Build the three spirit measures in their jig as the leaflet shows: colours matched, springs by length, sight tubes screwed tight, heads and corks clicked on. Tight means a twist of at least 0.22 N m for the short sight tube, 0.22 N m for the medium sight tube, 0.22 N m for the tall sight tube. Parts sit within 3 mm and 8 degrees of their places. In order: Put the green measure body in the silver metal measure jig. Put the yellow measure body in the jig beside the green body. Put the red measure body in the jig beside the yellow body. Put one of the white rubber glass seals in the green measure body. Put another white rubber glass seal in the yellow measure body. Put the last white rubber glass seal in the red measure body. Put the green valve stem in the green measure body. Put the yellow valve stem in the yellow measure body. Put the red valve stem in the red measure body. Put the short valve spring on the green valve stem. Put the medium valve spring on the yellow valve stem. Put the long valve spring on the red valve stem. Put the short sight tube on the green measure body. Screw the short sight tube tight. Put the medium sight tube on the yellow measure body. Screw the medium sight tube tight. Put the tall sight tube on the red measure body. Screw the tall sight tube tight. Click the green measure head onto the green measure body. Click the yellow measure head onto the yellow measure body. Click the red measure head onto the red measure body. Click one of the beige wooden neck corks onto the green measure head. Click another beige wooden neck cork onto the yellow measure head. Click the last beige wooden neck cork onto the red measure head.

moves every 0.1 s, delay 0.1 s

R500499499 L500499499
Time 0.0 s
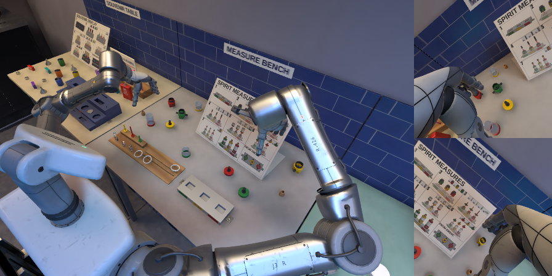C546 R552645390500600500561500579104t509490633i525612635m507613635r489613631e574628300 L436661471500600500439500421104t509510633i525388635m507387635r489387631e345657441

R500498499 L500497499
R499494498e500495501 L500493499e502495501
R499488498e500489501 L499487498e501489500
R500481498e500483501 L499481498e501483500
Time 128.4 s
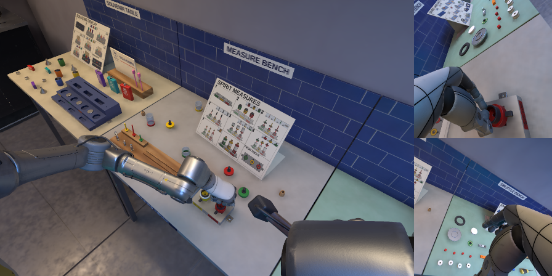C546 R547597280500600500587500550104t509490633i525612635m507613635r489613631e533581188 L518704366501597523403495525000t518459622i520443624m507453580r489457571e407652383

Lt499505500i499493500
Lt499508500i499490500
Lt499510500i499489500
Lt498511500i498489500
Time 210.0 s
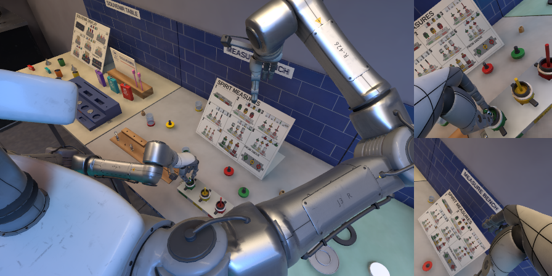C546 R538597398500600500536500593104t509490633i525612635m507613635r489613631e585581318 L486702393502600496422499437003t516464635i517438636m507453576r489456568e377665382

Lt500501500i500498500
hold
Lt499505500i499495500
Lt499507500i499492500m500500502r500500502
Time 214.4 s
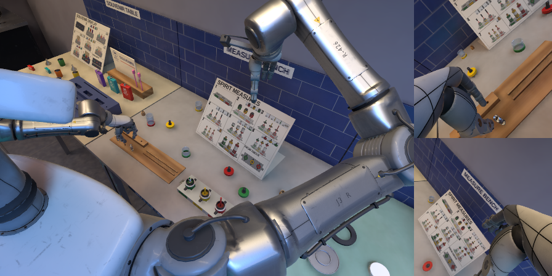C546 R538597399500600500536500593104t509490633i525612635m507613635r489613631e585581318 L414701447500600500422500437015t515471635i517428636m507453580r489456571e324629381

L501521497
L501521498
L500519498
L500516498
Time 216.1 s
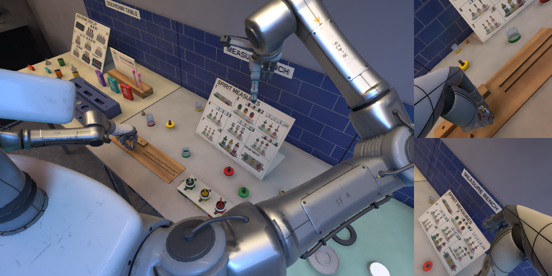C546 R538597399500600500536500593104t509490633i525612635m507613635r489613631e585581318 L414713446500600500422500437001t516463635i517438636m507453580r489456571e327637379

Lm500500497r500500497
L500498499
L500492499
L500486499
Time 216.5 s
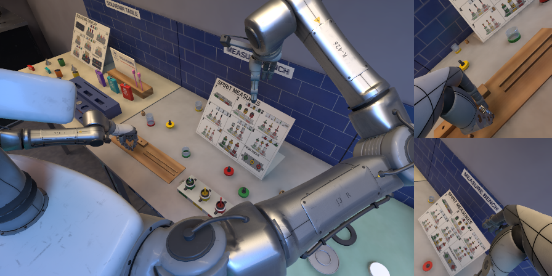C546 R538597399500600500536500593104t509490633i525612635m507613635r489613631e585581318 L414713446500600500422500437001t516463635i517438636m507452577r489456568e327637379

L500484498
L500485498
L500490499
hold
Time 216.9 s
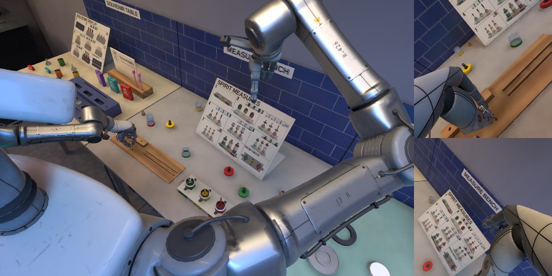C546 R538597399500600500536500593104t509490633i525612635m507613635r489613631e585581318 L414707446500600500422500437001t516463635i517438636m507452577r489456568e326634379

hold
Lm500501499
L501497498
L504488496
L510479492
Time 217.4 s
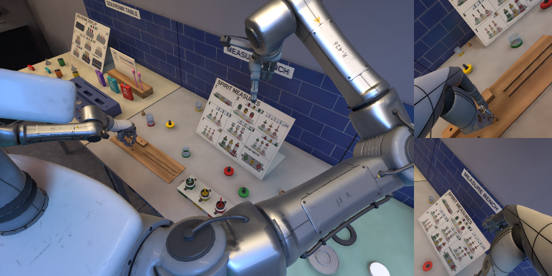C546 R538597399500600500536500593104t509490633i525612635m507613635r489613631e585581318 L415706446500600500422500437001t516463635i517438636m507453576r489456568e326633380

L524477482
L537482472499500500500
L545486465e519516508
L547488464
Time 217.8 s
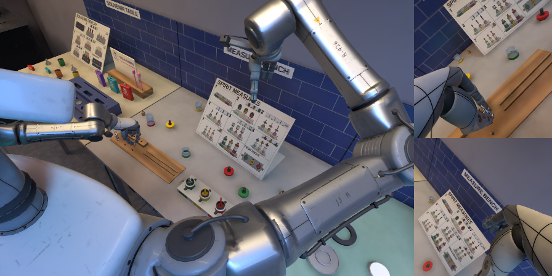C546 R538597399500600500536500593104t509490633i525612635m507613635r489613631e585581318 L423699439500600500422500437001t516463635i517438636m507453576r489456568e327634381

L547489464
L547490465
L547490465499500499500
L547489464
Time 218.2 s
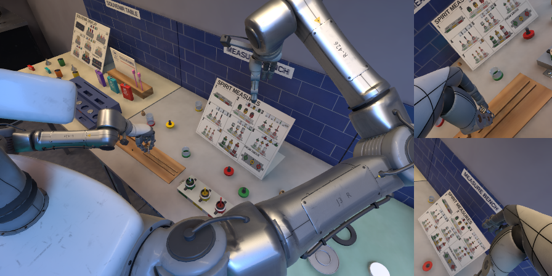C546 R538597399500600500536500593104t509490633i525612635m507613635r489613631e585581318 L442694425500600499422499437001t516463635i517438636m507453576r489456568e338643383

L547489464499501500500
L547489464499501500500e545518511
L547489465e547516510
L546490465e550515507
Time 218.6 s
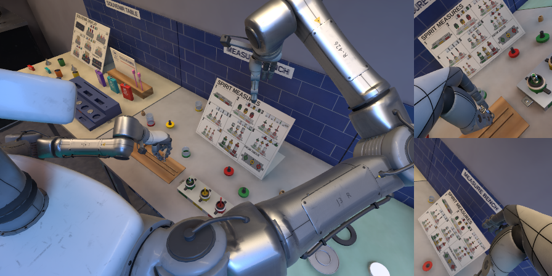C546 R538597398500600500536500593104t509490633i525612635m507613635r489613631e585581318 L462690410501600498422499437001t516463635i517438636m507453576r489456568e354652387

L546489464e552514505
L546489464e554512503
L546489464499500499500e555510501
L546490465
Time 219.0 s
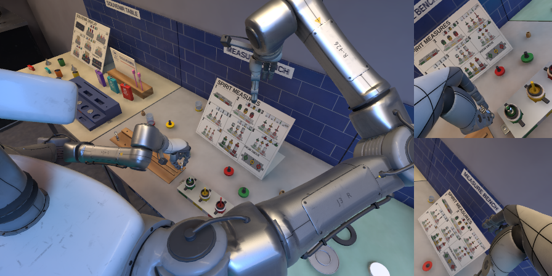C546 R538597398500600500536500593104t509490633i525612635m507613635r489613631e585581318 L481686396501600498422499437001t516463635i517438636m507453576r489456568e375658388

L543495467
L538501471
L523511481
L508519492
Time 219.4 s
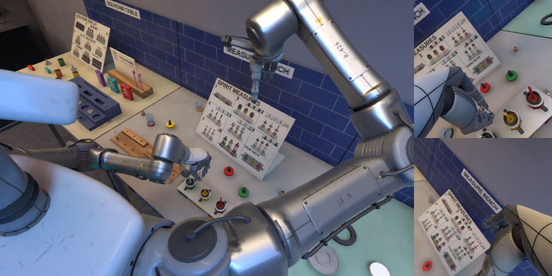C546 R538597398500600500536500593104t509490633i525612635m507613635r489613631e585581318 L499684382501600497422499437001t516463635i517438636m507453576r489456568e396661386

L499515499
hold
hold
hold
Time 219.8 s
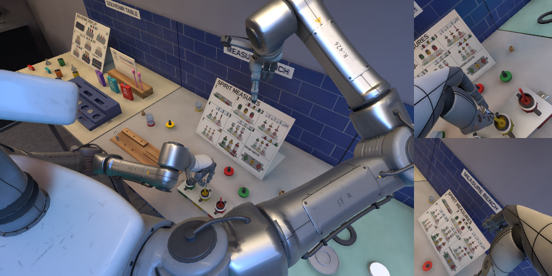C546 R538597398500600500536500593104t509490633i525612635m507613635r489613631e585581318 L502690380501600497422499437001t516463635i517438636m507453576r489456568e397664383

hold
hold
hold
L497500500
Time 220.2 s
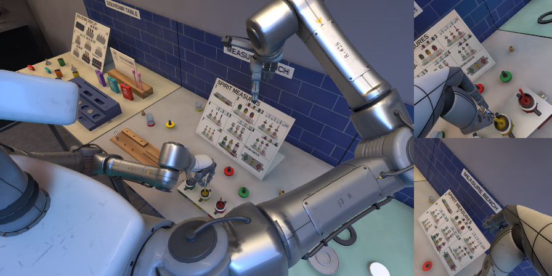C546 R538597398500600500536500593104t509490633i525612635m507613635r489613631e585581318 L502690380501600497422499437001t516463635i517438636m507453576r489456568e397664383

hold
L498499499
hold
hold
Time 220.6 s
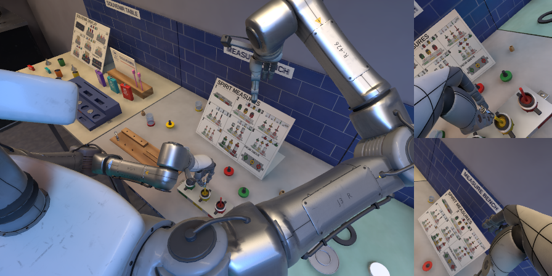C546 R538597398500600500536500593104t509490633i525612635m507613635r489613631e585581318 L501690380501600497422499437001t516463635i517438636m507453576r489456568e397664383

L499500497499500501500
L499501496
L500503498
L499504500
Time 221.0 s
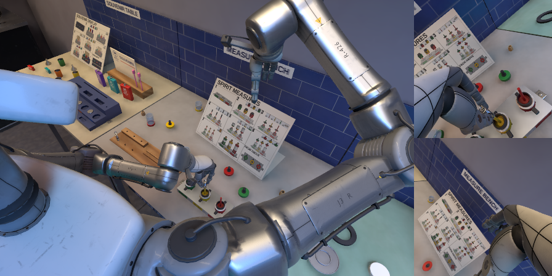C546 R538597398500600500536500593104t509490633i525612635m507613635r489613631e585581318 L501690379500600496422498437001t516463635i517438636m507453576r489456568e398664383

L499504502
L499505502
L499508500
L498511498e497501499
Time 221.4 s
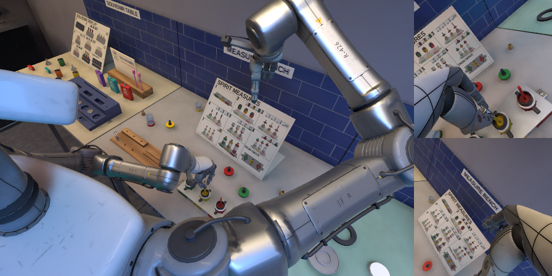C546 R538597398500600500536500593104t509490633i525612635m507613635r489613631e585581318 L502693380500600496422497437001t516463635i517438636m507453576r489456568e397664382

L498515498
L499517499
L499517499
L499514500
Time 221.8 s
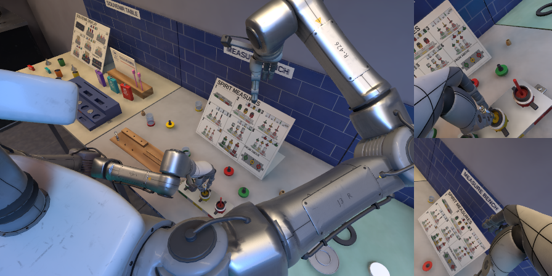C546 R538597398500600500536500593104t509490633i525612635m507613635r489613631e585581318 L502699380500600496422497437001t516463635i517438636m507453576r489456568e396666381

L498508500
L499503499
hold
L499499499
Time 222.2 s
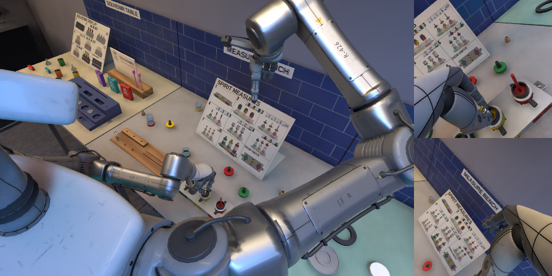C546 R538597398500600500536500593104t509490633i525612635m507613635r489613631e585581318 L502703380500600496422497437001t516463635i518438636m507453576r489456568e395667380

hold
Lt501497499i500502499
Lt500499500i500501500
Lt500501500i500499500
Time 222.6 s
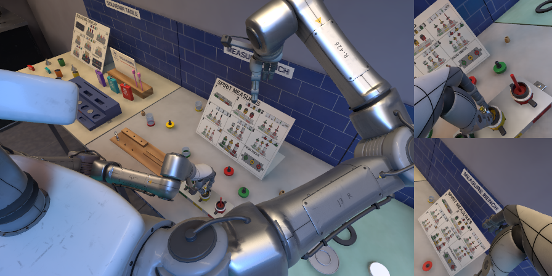C546 R538597398500600500536500593104t509490633i525612635m507613635r489613631e585581318 L502703380500600496422498437001t516463634i517437636m507453576r489456568e395667379

hold
Lt500501500i500499500
Lt500501500i500499500
Lt500503500i500497500
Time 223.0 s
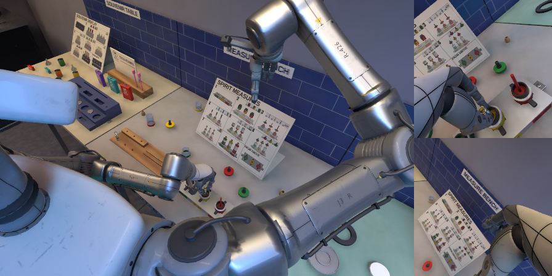C546 R538597398500600500536500593104t509490633i525612635m507613635r489613631e585581318 L502703380500600496422498437003t516464635i517436636m507453576r489456568e395667379

Lt499506500i499493500m500500501r500500501
Lt499506500i499492500m500500502r500500502
Lm500500502r500500503
Lm500500502
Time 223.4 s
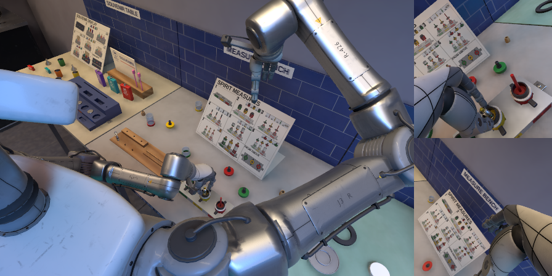C546 R538597398500600500536500593104t509490633i525612635m507613635r489613631e585581318 L502703380500600496422498437013t515470635i517429636m507453578r489456569e395667379

Lm500500502
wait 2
L499497500
L499488500
L498477500
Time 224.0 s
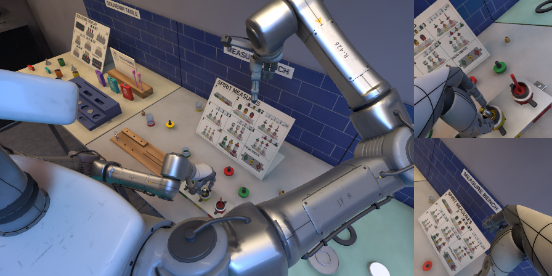C546 R538597398500600500536500593104t509490633i525612635m507613635r489613631e585581318 L502702380500600496422498437014t515471635i517428636m507453580r489456571e395667380

L493468503
L486465508e495485517
L473475519
L461489528
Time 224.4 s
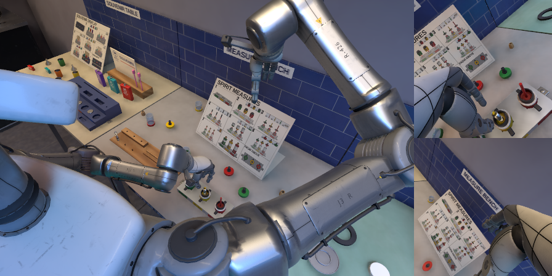C546 R538597398500600500536500593104t509490633i525612635m507613635r489613631e585581318 L499691382501600496422498437014t515471635i517428636m507453580r489456571e395664384

L454498533
L453500533
L454500533501500501500e451483506
L454500532e452481504
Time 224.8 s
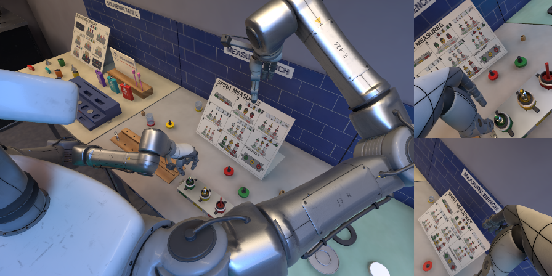C546 R538597399500600500536500593104t509490633i525612635m507613635r489613631e585581318 L483688395501600496422498437014t515471635i517428636m507453580r489456571e376659387

L454500533e452480502
L454501533e454480499
L454500533e456478497
L455500532501500500500e459477496
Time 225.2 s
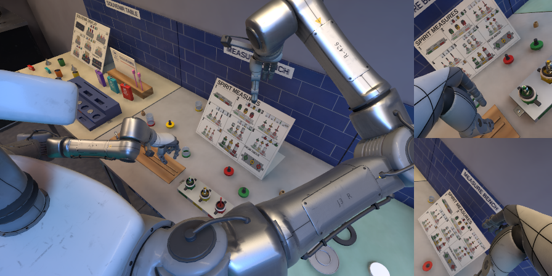C546 R538597398500600500536500593104t509490633i525612635m507613635r489613631e585581318 L464689409500600497422498437014t515471635i517428636m507453580r489456571e356651388

L455501532e461476495
L455500533
L454500533
L454500533501500500500
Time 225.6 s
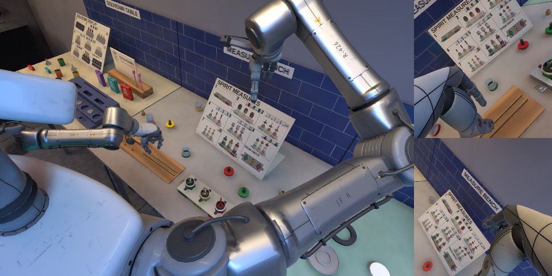C546 R538597398500600500536500593104t509490633i525612635m507613635r489613631e585581318 L446689423500600497422498437014t515471635i517428636m507453580r489456571e340641386

L454500533
L455500532
L455501532501499500500
L456500532
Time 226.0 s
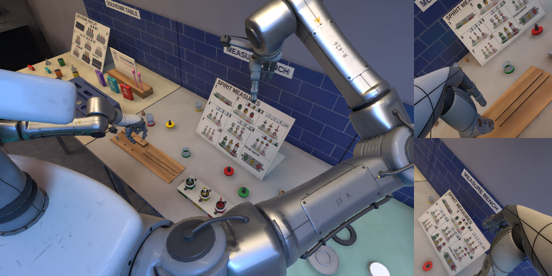C546 R538597399500600500536500593104t509490633i525612635m507613635r489613631e585581318 L427690437500600498422499438014t515471635i517428636m507453580r489456571e328630383

L455500532
L455499533501500500500
L456500532
L457501531
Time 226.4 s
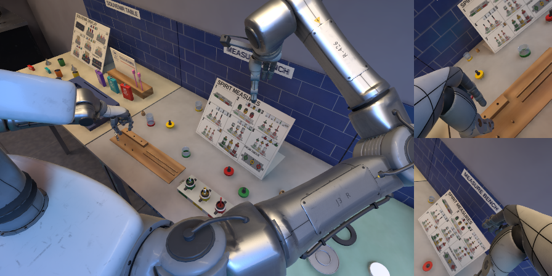C546 R538597399500600500536500593104t509490633i525612635m507613635r489613631e585581318 L409690451500600499422499437014t515471635i517428636m507453580r489456571e321621382

L463509526
L472517520e505500505
L485523510e507508504
L495522503
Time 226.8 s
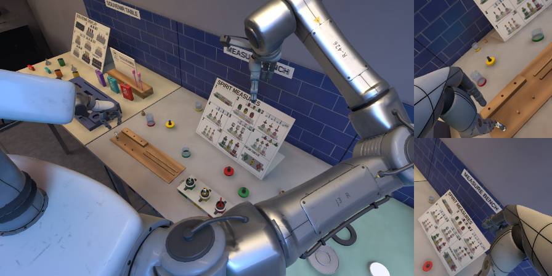C546 R538597399500600500536500593104t509490633i525612635m507613635r489613631e585581318 L394694463501600499422500437014t515471635i517428636m507453580r489456571e321617382

L501514498501500501500
hold
hold
hold
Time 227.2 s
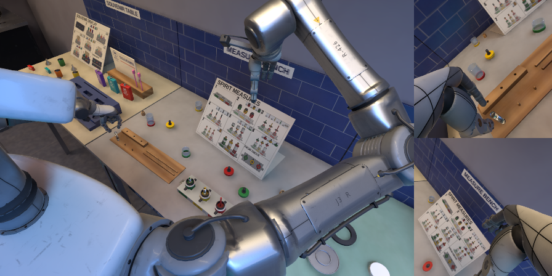C546 R538597399500600500536500593104t509490633i525612635m507613635r489613631e585581318 L392701464500600500422500437014t515471635i517428636m507453580r489456571e322620383

hold
L500499499
L501499499
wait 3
L502507498
